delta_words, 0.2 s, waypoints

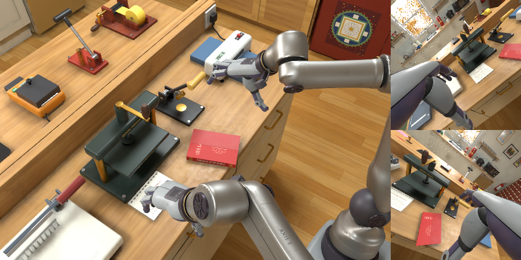R 119 774 761, 0 100 0, -77 0 64, 106, tips 18 -40 117, 32 142 117, 6 145 116, -20 141 116. L -42 780 391, 0 100 0, 77 0 -64, 106, tips 17 12 136, 28 -115 137, 5 -116 138, -18 -116 134. Camera 1070, 0 77 64, 100 0 0

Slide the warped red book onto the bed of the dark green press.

R right 0t498499498i500501498m500501499r499503497
